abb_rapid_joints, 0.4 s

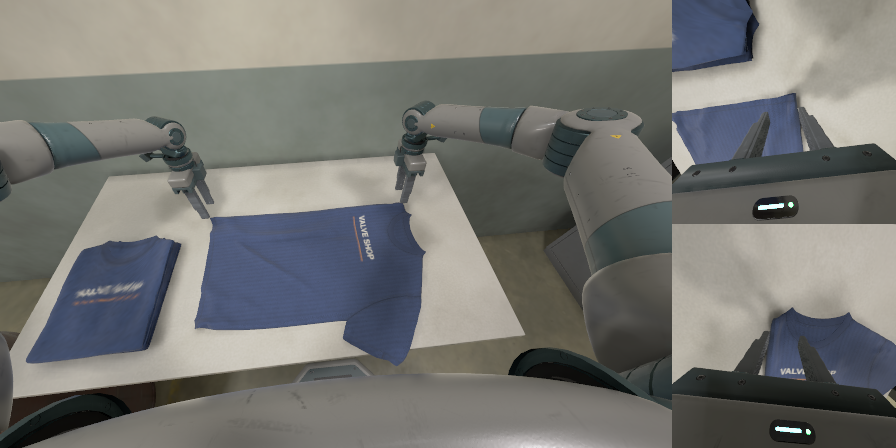R joints 80 35 -101 73 -89 76 -51, 677 -277 922, -11 0 -99, -99 -1 11, 54. L joints 87 40 -116 72 100 -68 -60, 671 364 920, -11 0 -99, 99 1 -11, 54. Torso joints 846. Base. Head -5 55. Camera 130 -6 1559, 57 -5 -82, -9 -100 0
T_ROB_R: MoveAbsJ [80.2,34.6,-101.4,73.4,-89.4,76.2,-51.3], vmax, fine, tool0;
T_ROB_R: g_MoveTo 53.9;
T_ROB_L: MoveAbsJ [87.3,39.8,-115.9,71.9,100.4,-68.2,-59.6], vmax, fine, tool0;
T_ROB_L: g_MoveTo 54.4;
Set_torso [845.7];
Set_base [0.0,0.0,0.0];
Set_head [-5.1,55.0];

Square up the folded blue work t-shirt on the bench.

T_ROB_R: MoveAbsJ [82.9,43.9,-102.1,94.6,-93.9,75.8,-39.4], vmax, fine, tool0;
T_ROB_R: g_MoveTo 55.7;
T_ROB_L: MoveAbsJ [92.8,49.4,-118.2,93.9,92.8,-66.2,-46.2], vmax, fine, tool0;
T_ROB_L: g_MoveTo 56.7;
Set_torso [847.3];
Set_head [-5.2,54.9];
